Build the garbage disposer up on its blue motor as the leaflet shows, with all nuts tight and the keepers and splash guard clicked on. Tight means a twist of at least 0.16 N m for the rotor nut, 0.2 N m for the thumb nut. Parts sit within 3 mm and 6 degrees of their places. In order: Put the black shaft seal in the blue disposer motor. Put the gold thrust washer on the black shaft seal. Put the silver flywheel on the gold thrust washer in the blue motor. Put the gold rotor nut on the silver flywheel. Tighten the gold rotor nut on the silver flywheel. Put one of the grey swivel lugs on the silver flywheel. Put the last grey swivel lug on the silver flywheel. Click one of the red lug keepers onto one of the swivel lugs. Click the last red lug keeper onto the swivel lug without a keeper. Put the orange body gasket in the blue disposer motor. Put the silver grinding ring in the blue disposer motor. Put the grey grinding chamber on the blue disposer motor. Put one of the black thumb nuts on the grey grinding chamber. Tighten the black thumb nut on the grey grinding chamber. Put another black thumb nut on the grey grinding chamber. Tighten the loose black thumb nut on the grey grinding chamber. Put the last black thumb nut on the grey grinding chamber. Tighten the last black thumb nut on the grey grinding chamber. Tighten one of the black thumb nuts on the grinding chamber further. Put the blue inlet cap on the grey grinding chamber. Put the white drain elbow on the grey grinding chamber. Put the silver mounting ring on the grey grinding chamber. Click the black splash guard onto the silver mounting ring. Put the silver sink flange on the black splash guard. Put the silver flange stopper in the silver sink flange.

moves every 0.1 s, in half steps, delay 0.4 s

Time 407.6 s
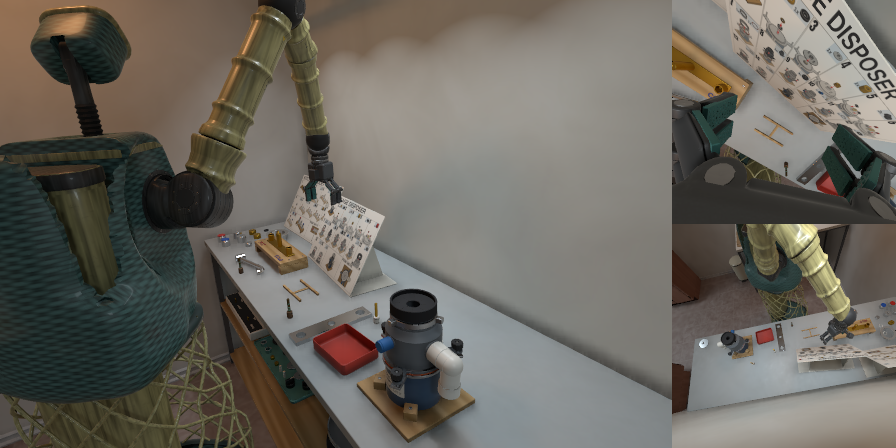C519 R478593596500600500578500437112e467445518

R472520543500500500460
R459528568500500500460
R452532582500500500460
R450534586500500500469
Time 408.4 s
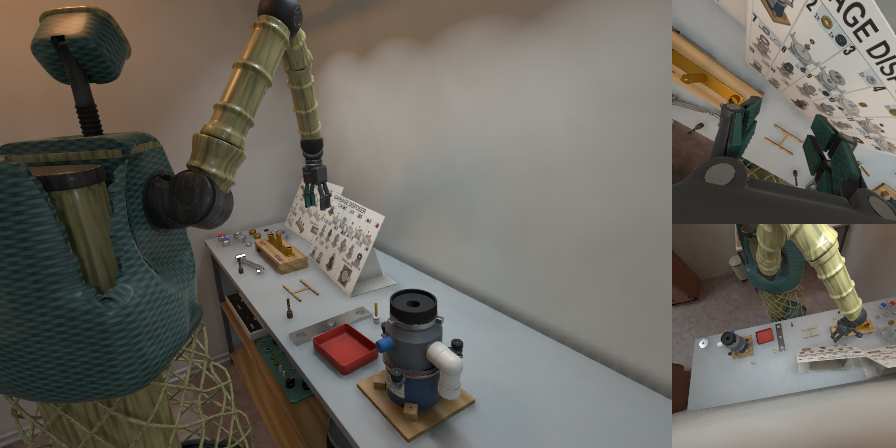C519 R469600612500600499577499437051e461451537

R446534587
R446536587
R446540587
R446540587e471556563
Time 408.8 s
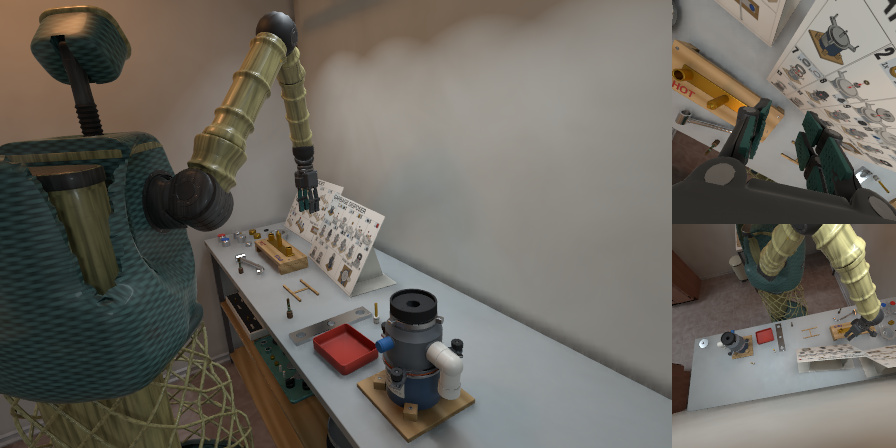C519 R458608631500600499577499437044e455461554

R448536587
R452534584
R452534582
R448534585
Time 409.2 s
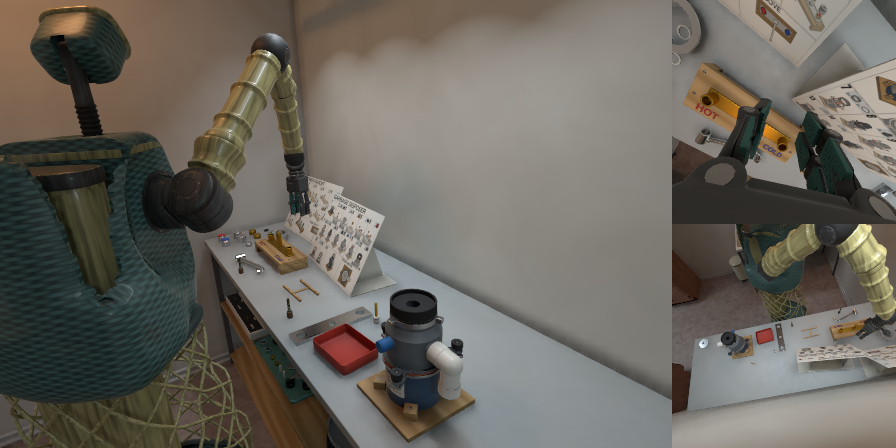C519 R448615647500600499577499437044e448469566

R446536587
R446536587
R450536586
R456542582
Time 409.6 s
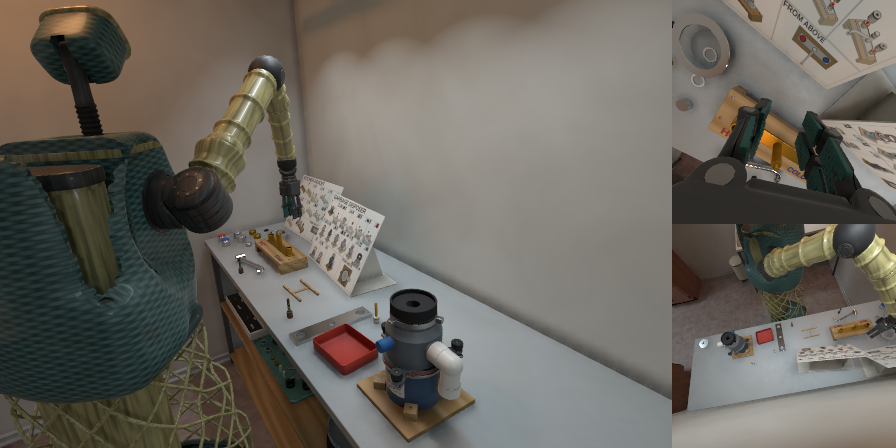C519 R435624668500600499577499437044e439486582

R457550574
R470554553e480580533
R484552535e493564520
R495540516
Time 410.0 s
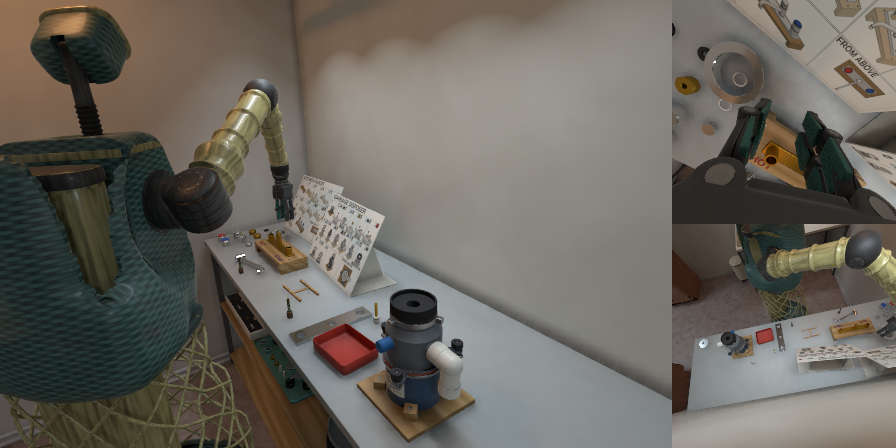C519 R424632687500600499577499437044e430504593

R500526504
R500512500
hold
hold
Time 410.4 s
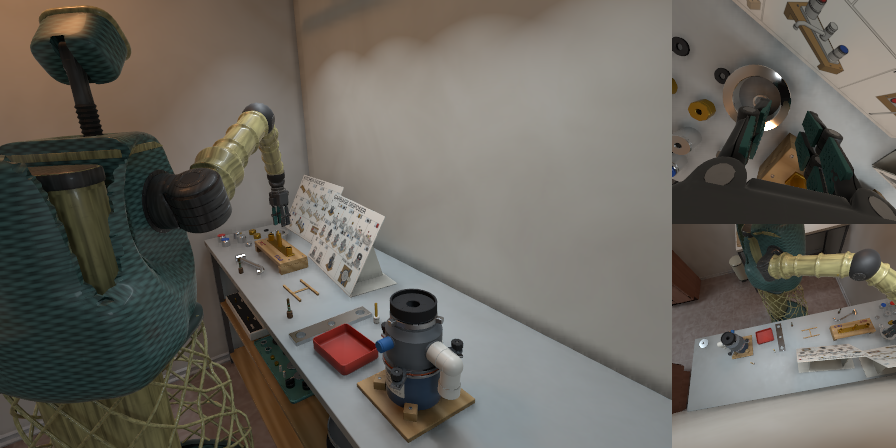C519 R418644697500600499577499437044e427519599

hold
hold
R500524498
R500546498
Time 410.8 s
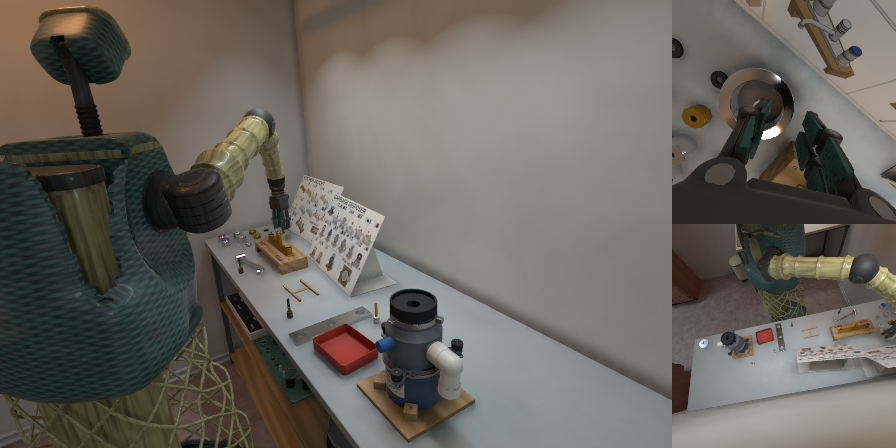C519 R418646697500600500577500437044e426520599

R500548498
R500534500
R500522498
R498516496
hold
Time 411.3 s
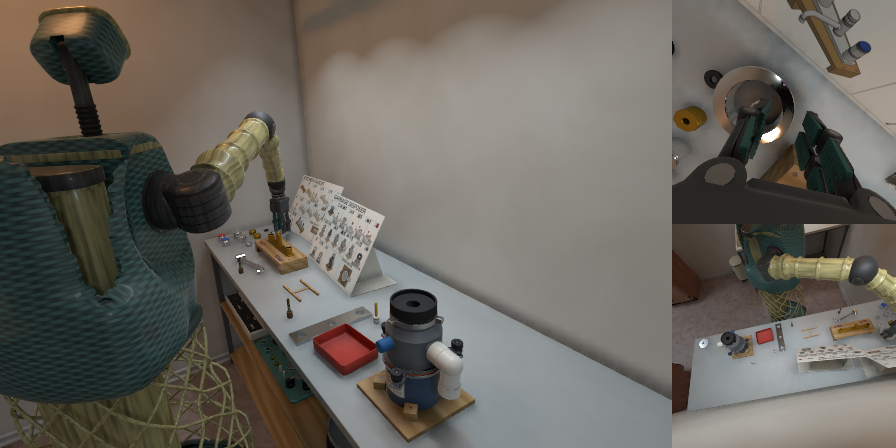C519 R418653697500600499577499437044e426525600

R500502500
R500498500502500500468
hold
R500498500500500500500
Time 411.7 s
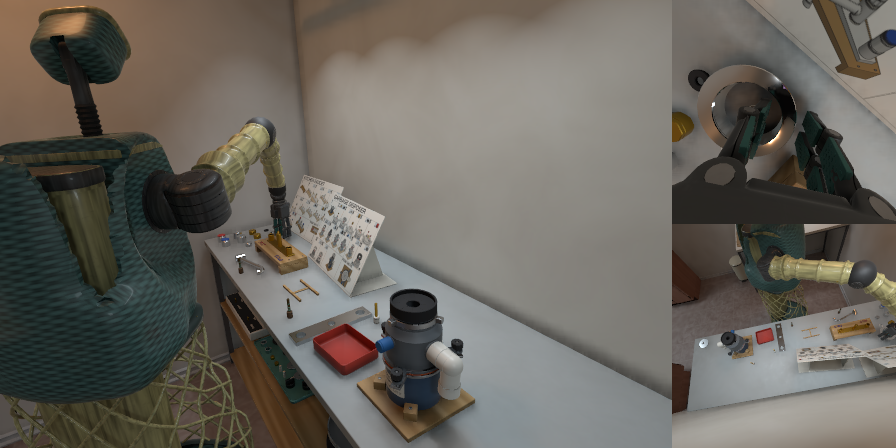C519 R418658697500600500577500437044e426528601

hold
R500496500
R500480500
R500462500
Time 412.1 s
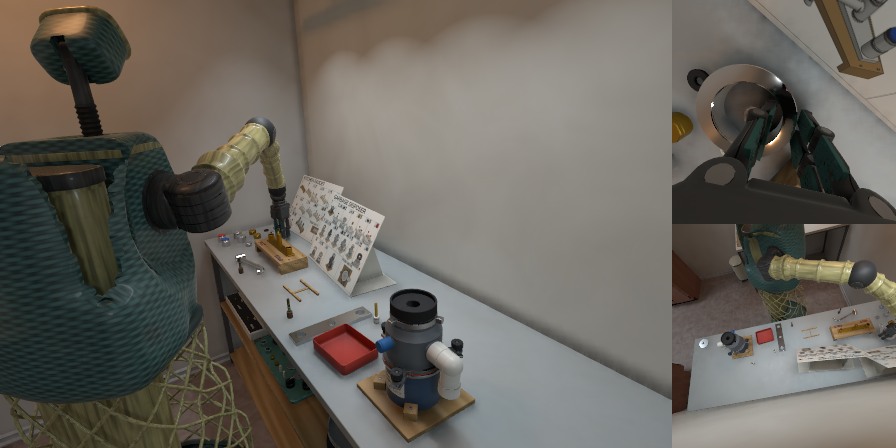C519 R418657697500600500577500437024e426528601

R500450498
R500454498
R500470500
hold
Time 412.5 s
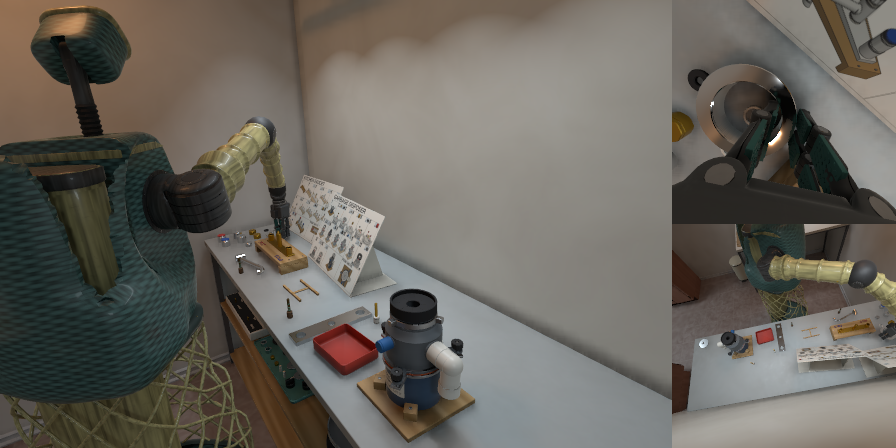C519 R418656697500600500577500437024e426526600

hold
R498482498
R500460496
R504436490500496500500
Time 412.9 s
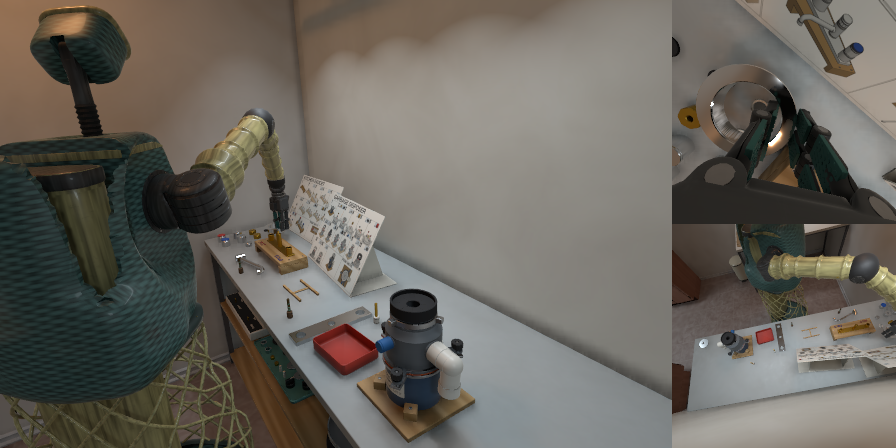C519 R418647697500600500577500437024e426520599

R507424480500492500500
R514418463500486500500e528420467
R520422447500478502500
R523434435498474502500
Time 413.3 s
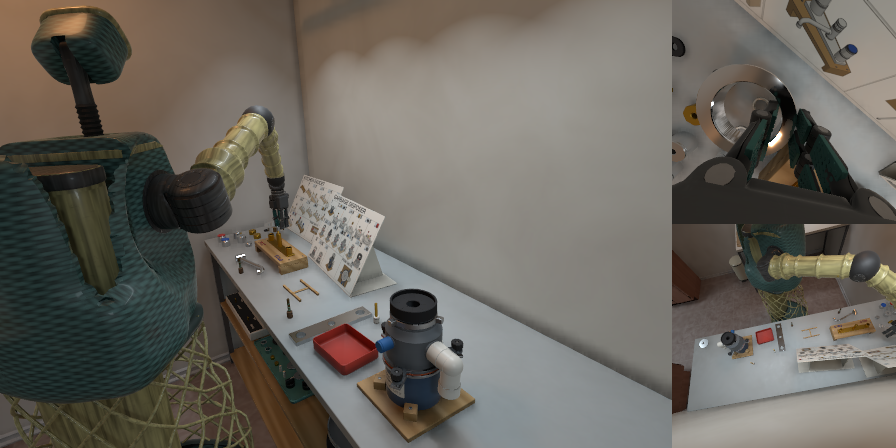C519 R419642696500600500578500437024e426514597

R524442425498474500500
R524446421498476500500
R528444421498474500500
R528444419498474500500
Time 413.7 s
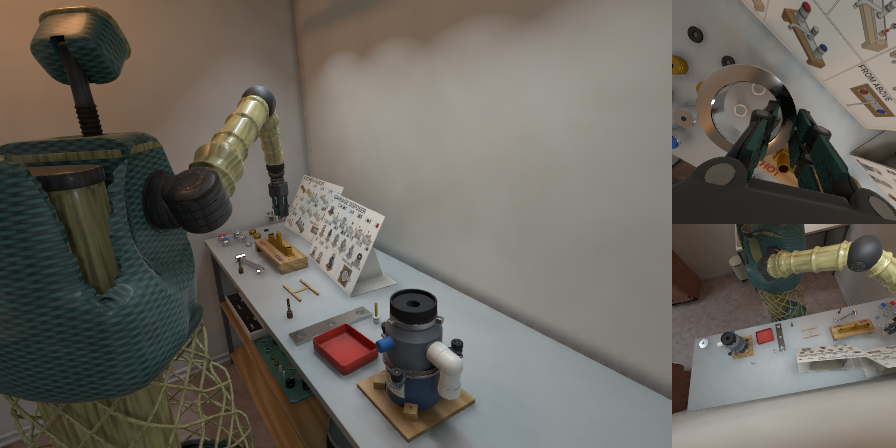C519 R422625687500600501585501448024e434495588

R526446417498474500500
R526446417498474500500e551438432
R528444419498474500500
R532444418498476500500
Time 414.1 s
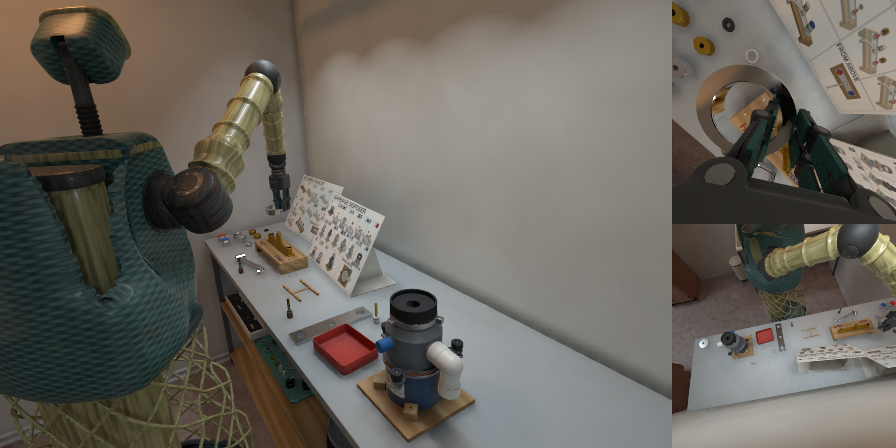C519 R428613670500600501594500466024e442478575

R532446418498476500500
R530444420498474500500
R526446425498474500500
R521454435498478500500e547472432
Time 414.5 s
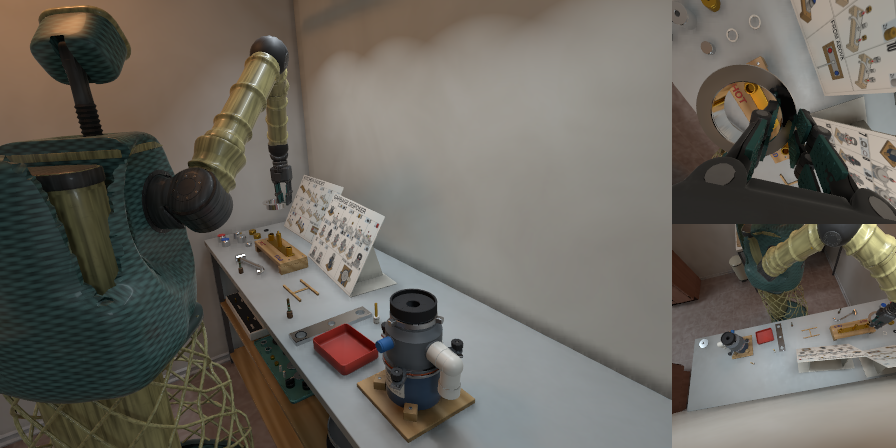C519 R434601652501600501599500485024e452464559

R516466447498484500500e539482444
R512478463498488502500e524488461
R507484476498492500500e515492475
R503490488e509496488
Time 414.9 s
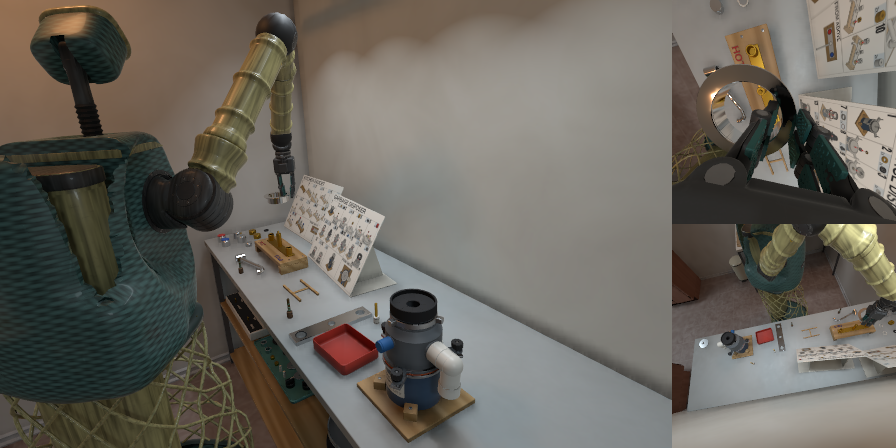C519 R440591637501600501600499501024e459457546

Re504500498
hold
hold
hold
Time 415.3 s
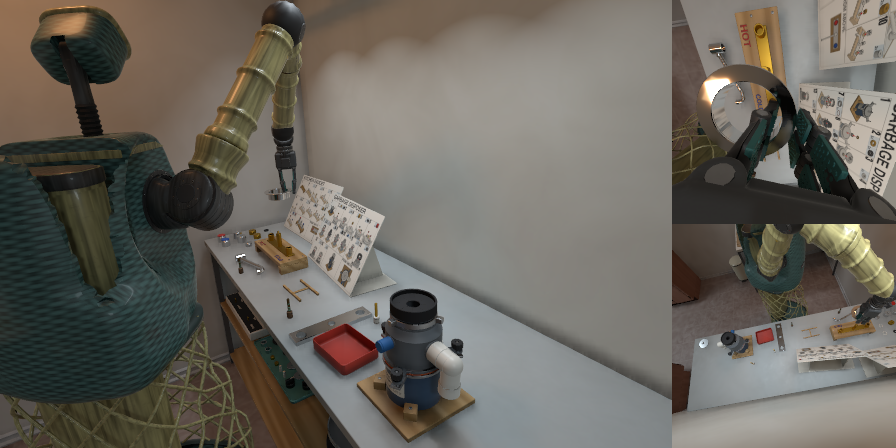C519 R442586629500600501599500511024e465453537

B500500496
B500500489
R500498498500500502500 B500500480
B500500472
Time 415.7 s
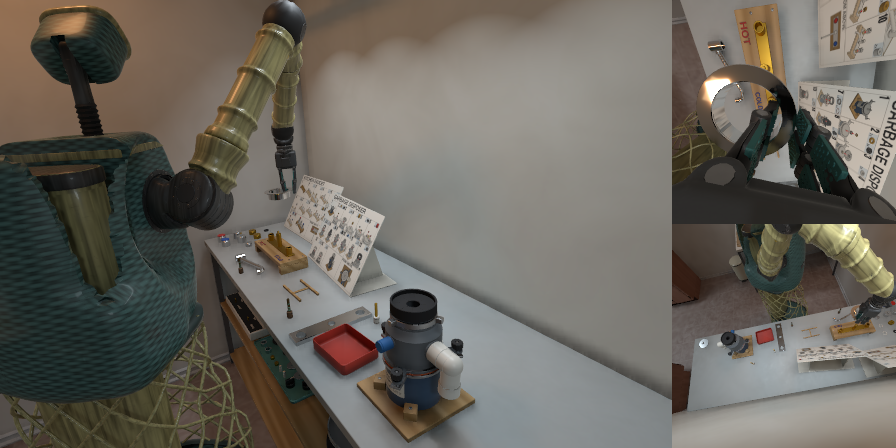C519 R443585628501600500599499511024e465453536

R502498498 B500500464
R502500498 B500500456
B500500449
R500498498 B500500443
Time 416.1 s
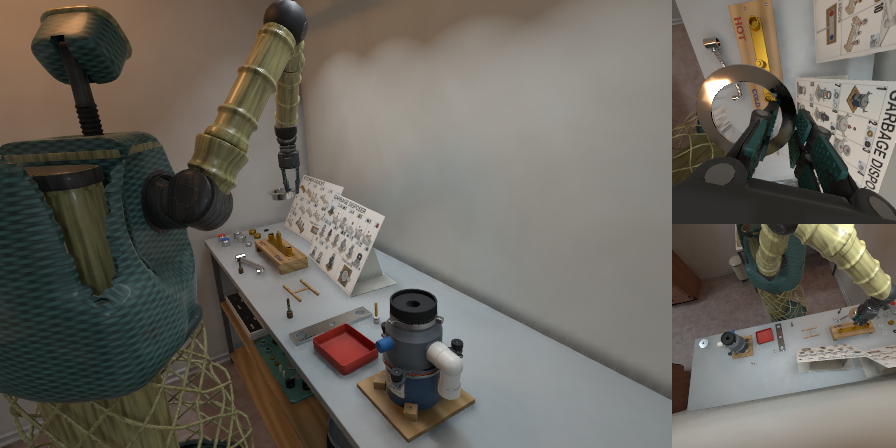C519 R450585624500600500600500507024e470453530

B500500437
R500498498 B500500432
R500498498 B500500427
B500500424
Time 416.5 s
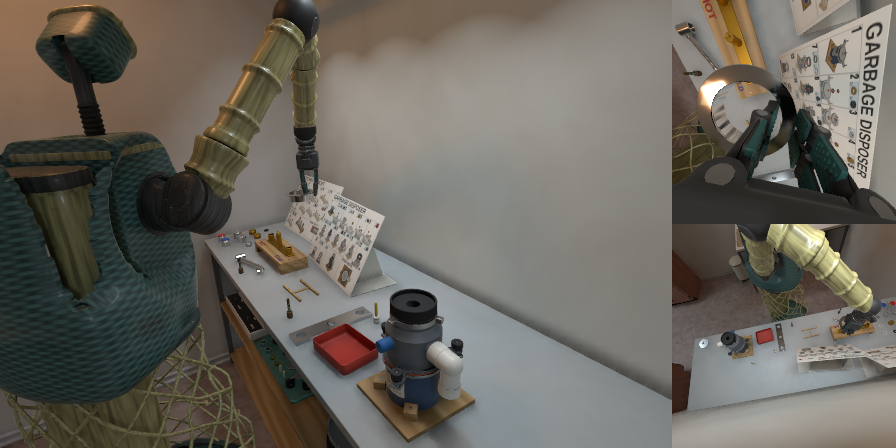C519 R472586609500600500600500493024e478453511

B500500421
B500500419
B500500418
B500500419
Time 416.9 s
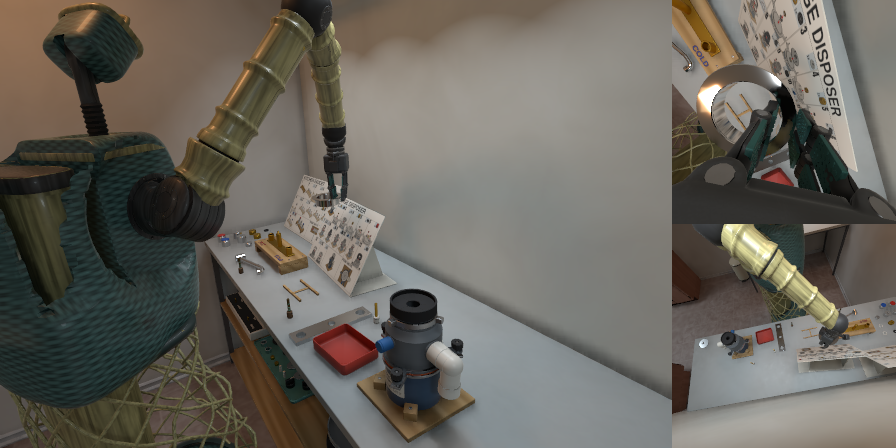C519 R500585580500600500596500472024e486453483

B500500419
B500500420
B500500422
B500500426
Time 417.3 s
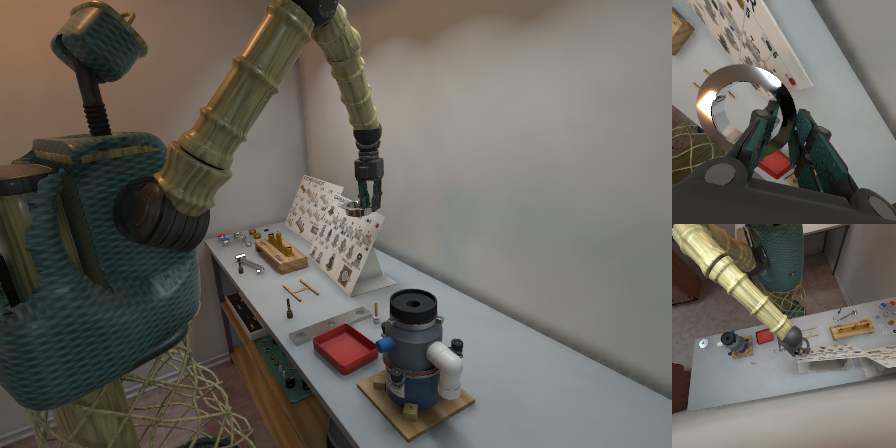C519 R524585541500600500586500449024e486453450

B500500431
B500500436
B500500441
B500500447
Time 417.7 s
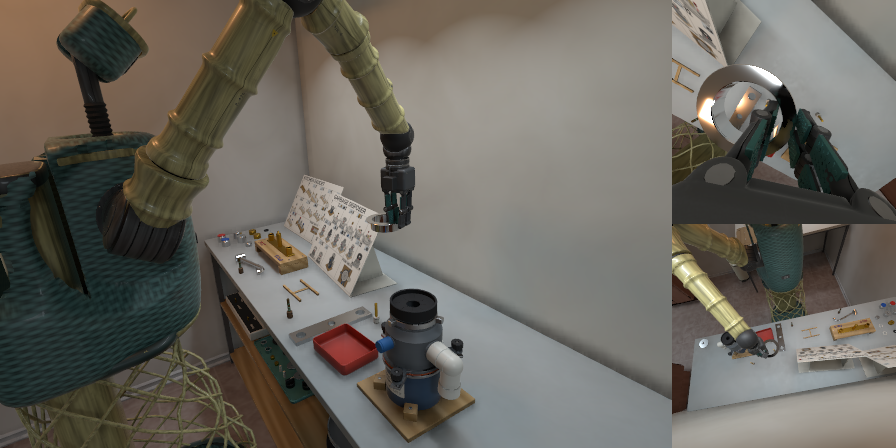C519 R536585503500600500573500432024e482453426

B500500454
B500500462
R500498504 B500500469
R500498504 B500500477
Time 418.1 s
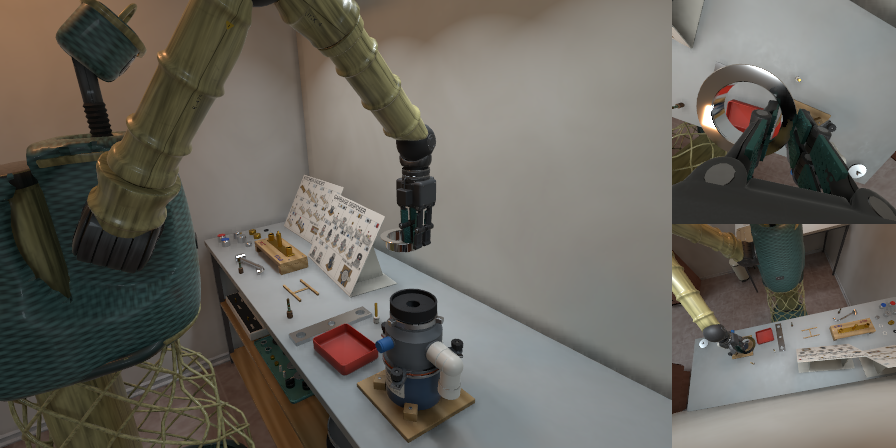C519 R540585462500600500557500418024e469453397

B500500485
R500500506
hold
hold
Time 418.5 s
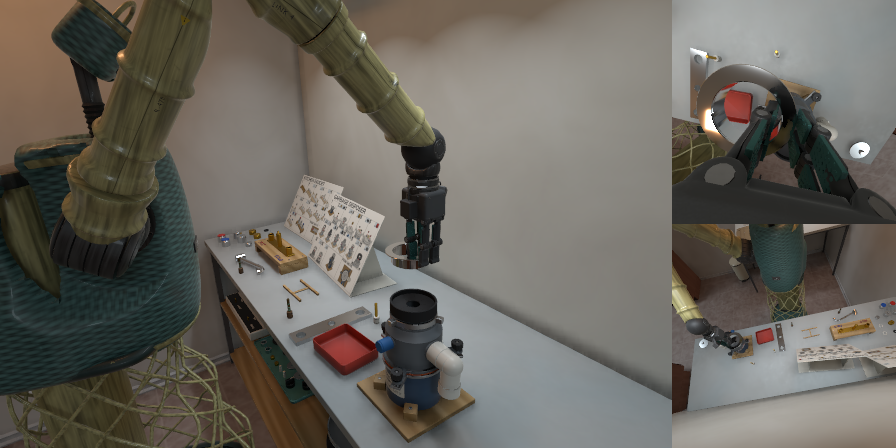C519 R539585442500600500547500412024e462453386

R498498500
hold
hold
hold
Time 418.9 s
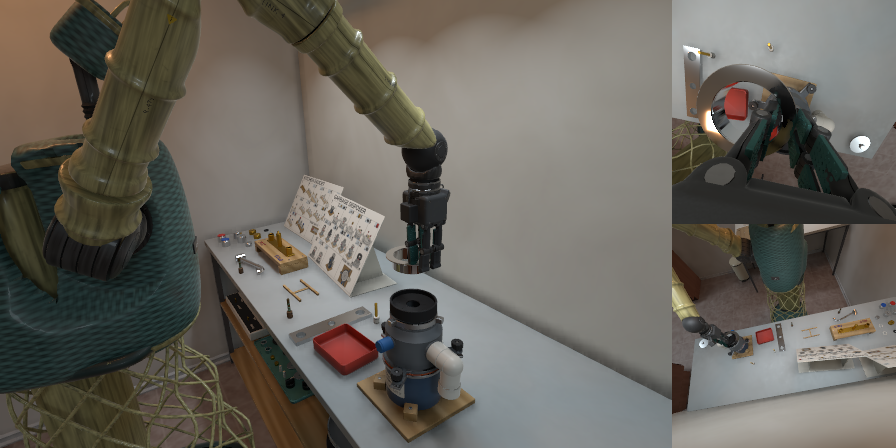C519 R539586440500600500546500411024e461453385

R496494468498498498500
R493488436496498498500
R490490422496498496500
R493498426496498496500
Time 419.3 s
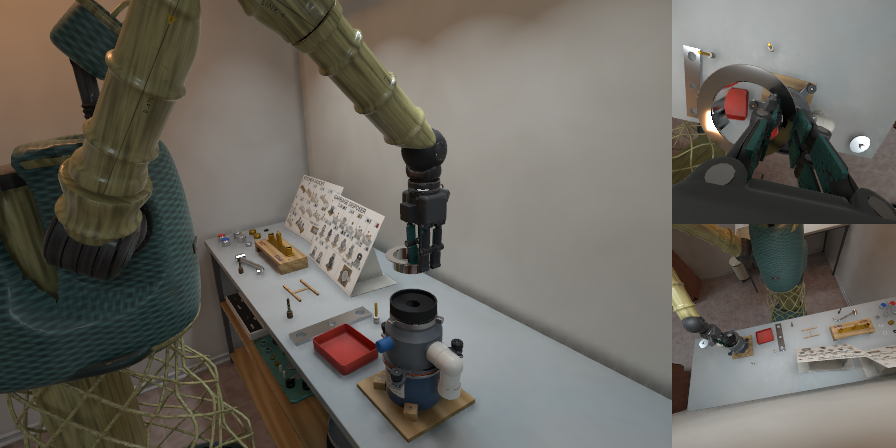C519 R539585440500600500546500411024e461453385

R496512448496498498500e491502472
R496526468
R499528484
R500520496
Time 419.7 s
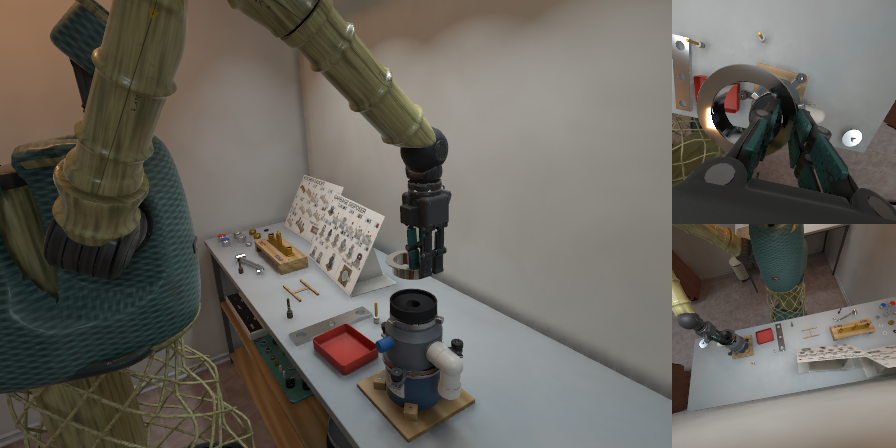C519 R537584426502600498547497412024e455451378

hold
hold
R498498502
hold
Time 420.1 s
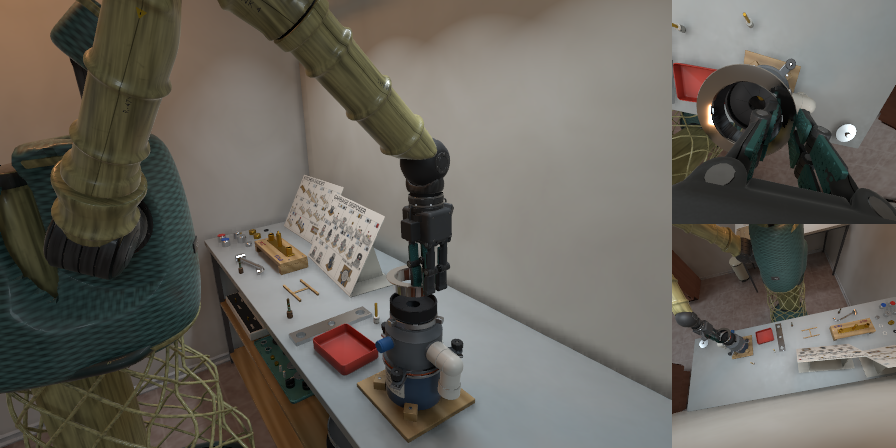C519 R537589420503600496548495412024e457453376

hold
hold
R498510498498500498500
R498520496496500496500
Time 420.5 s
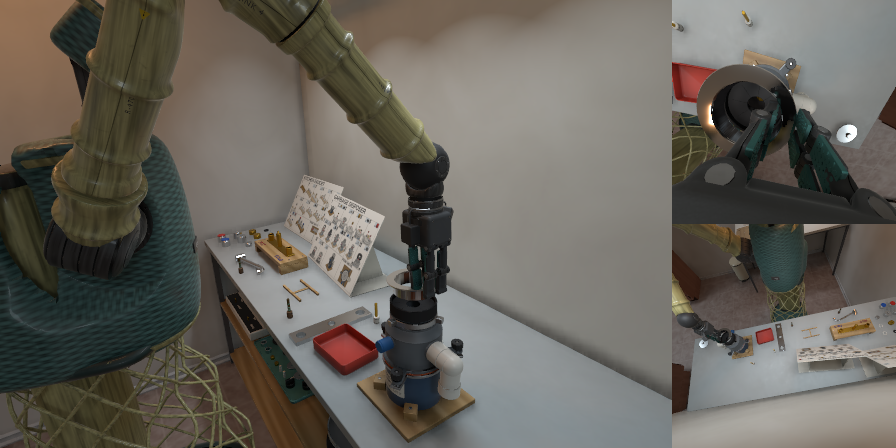C519 R537590420503600496548495412024e457453377

R498522498496500498500
R498518500
R496512504
R494506508
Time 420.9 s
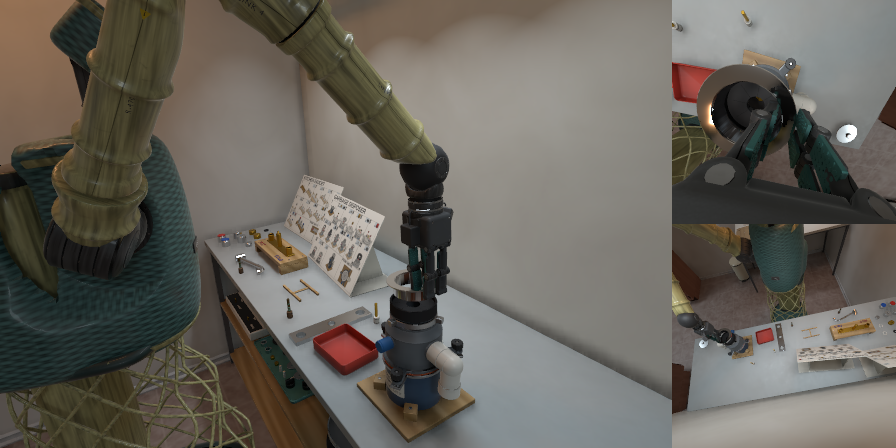C519 R537592419504600495548494412024e458453379

R496504508504500502500
R500508502508500504500
R502510498512500505500
R502512498510500506500
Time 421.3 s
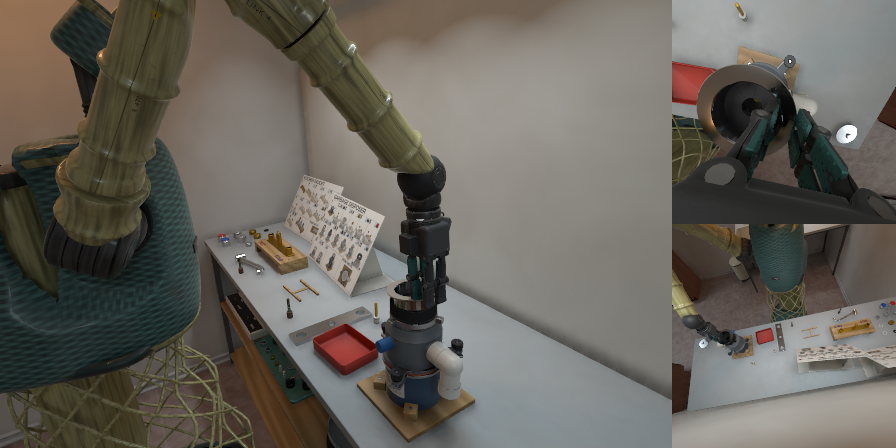C519 R536595420504600494548492412024e459453381

R502506498506500504500
R500502500
hold
hold
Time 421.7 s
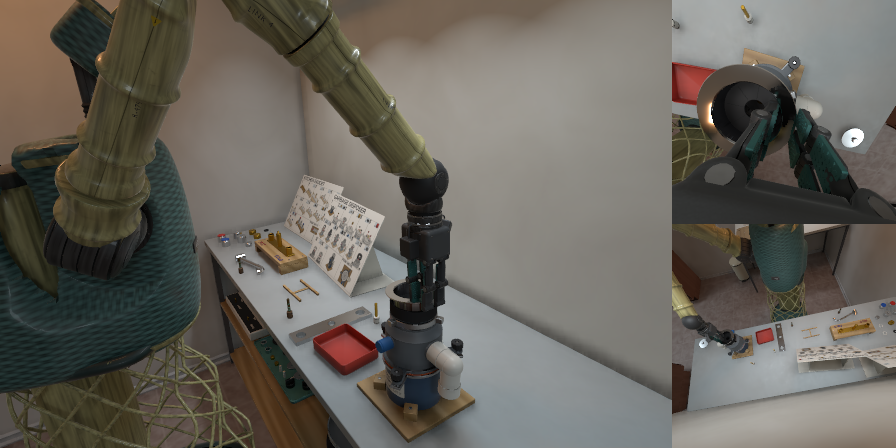C519 R536597420501600500548499412024e461457374

R500502500500500498516
hold
hold
R500498502
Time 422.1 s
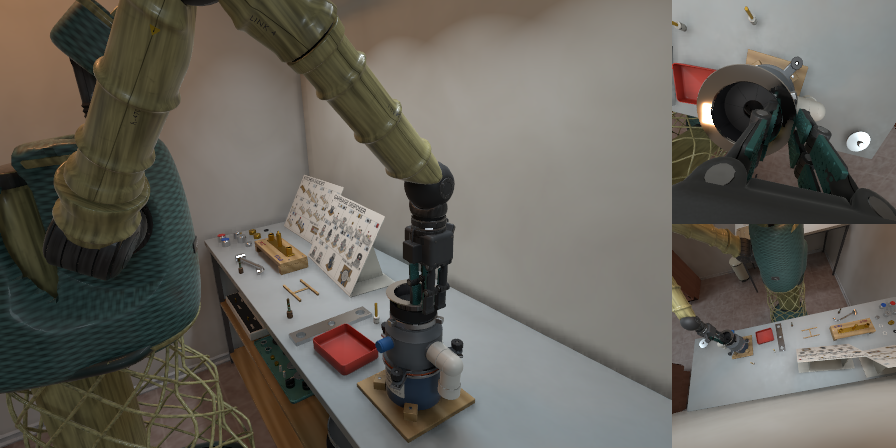C519 R536598420500600501548501412024e462458372

hold
hold
hold
R498480500
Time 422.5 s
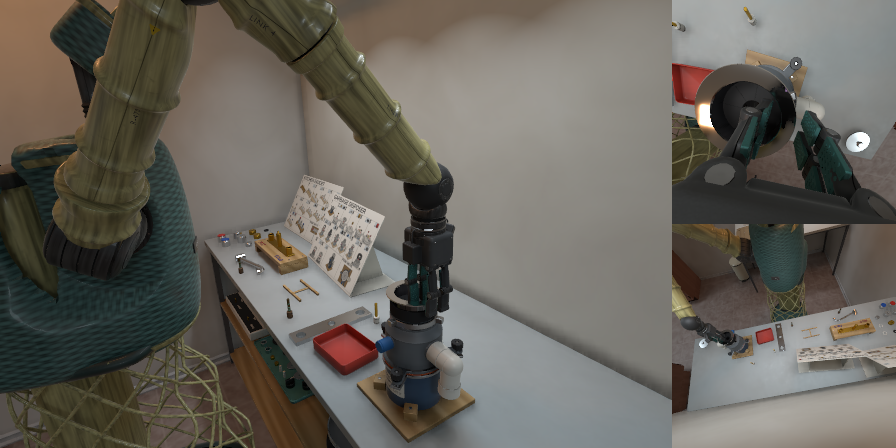C519 R536598419501600502548501412041e462458372

R500464492498500500503e479492483
R506466462e476500463
R513484429500500500495e480510449
R520516411
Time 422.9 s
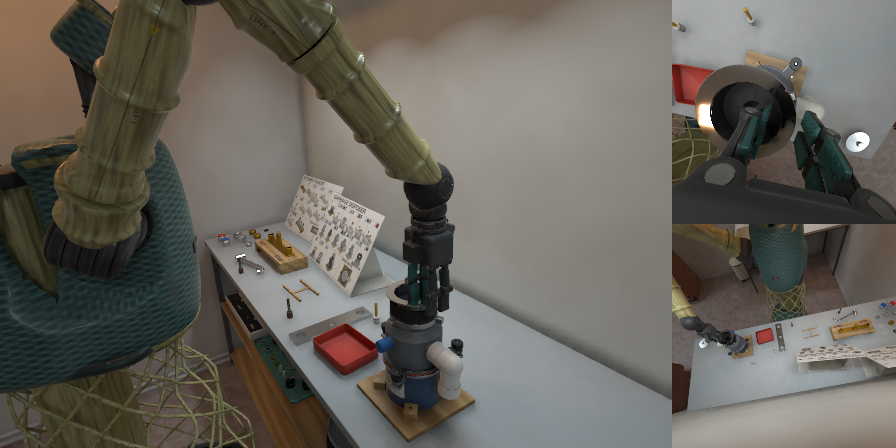C519 R537597419501600501548501412041e461457372

R522542407
R522554409
R522556411498500500500e516542453
R518556409e514546453
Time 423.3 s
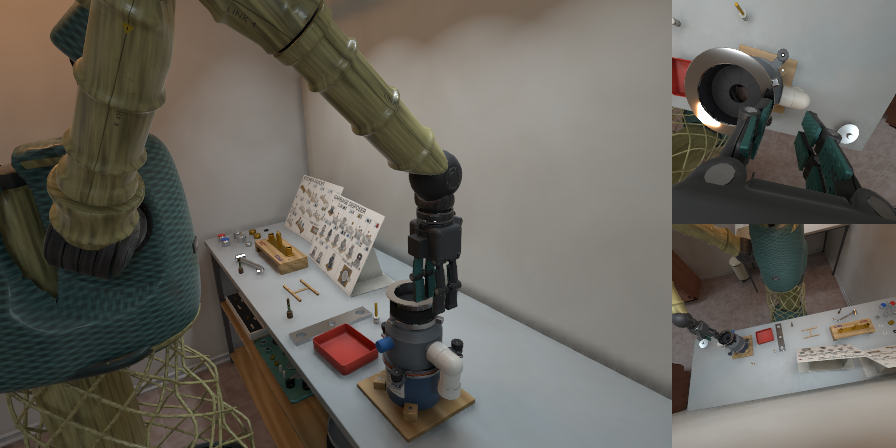C519 R539594406501600501548501412038e457459362

R518556407e510544455
R518556407e510544455
R516554409e510546455
R518552409e508548458
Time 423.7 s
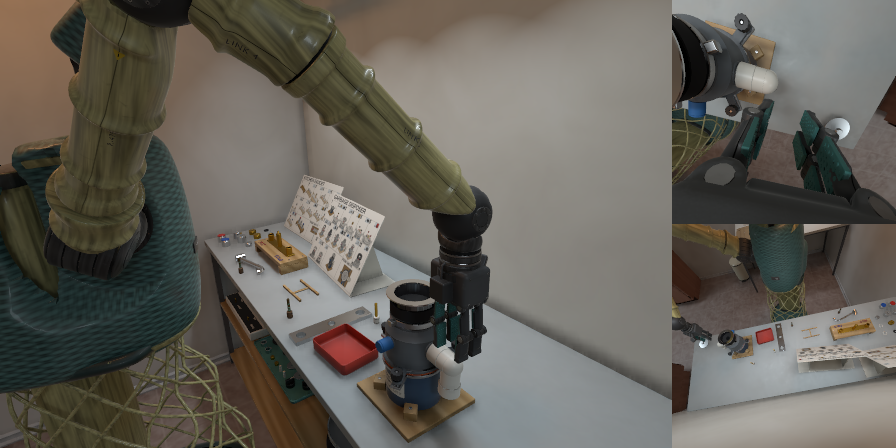C519 R544606386500600501548501412038e460469352

R518554407e510550459
R520554409e508552460
R518556409e508556460
R516560411e510558463
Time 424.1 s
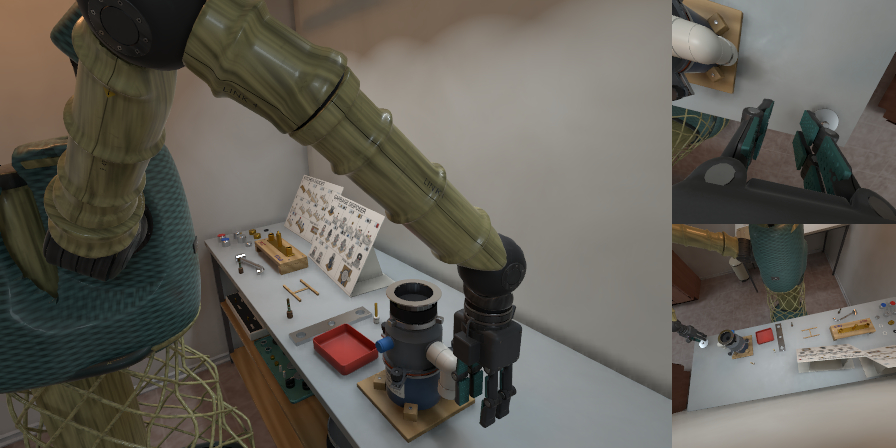C519 R548618365500600501548501412038e462480341

R516564417e512560467
R511564439e517554479
R506558464e518542489
R503542488496500498500e516528497
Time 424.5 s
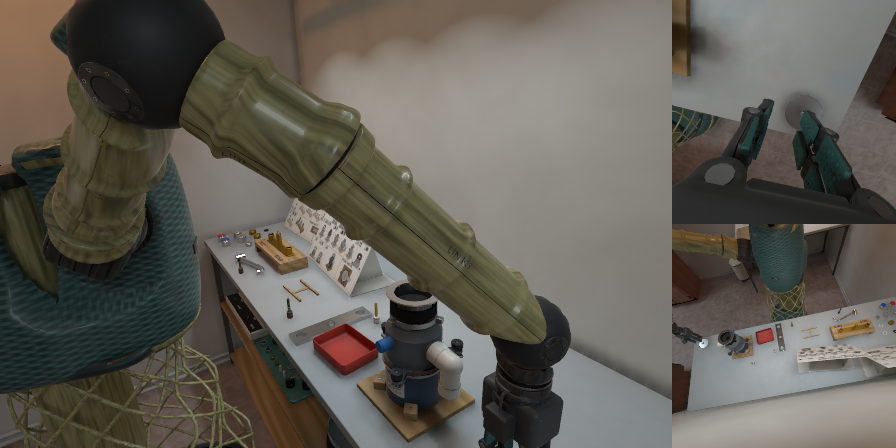C519 R552631345500600501548501412038e463492332

R500528500e512518501
R498512506e506508502
Re502502500
hold
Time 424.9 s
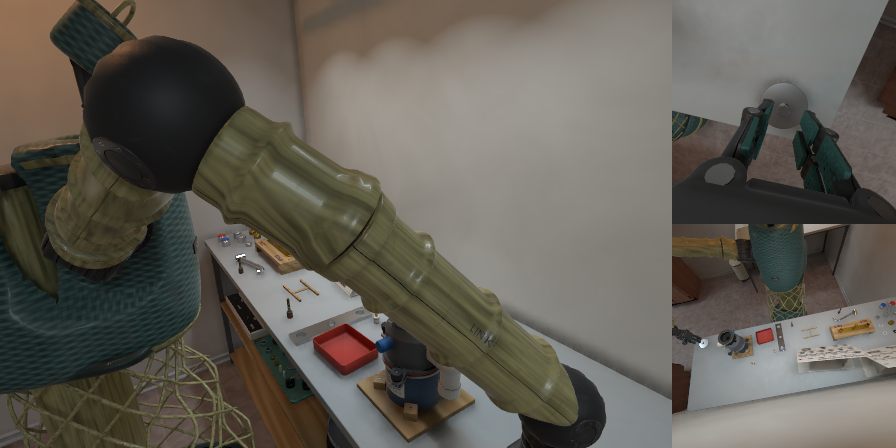C519 R554644335500600500548500412038e467503328

hold
hold
hold
hold
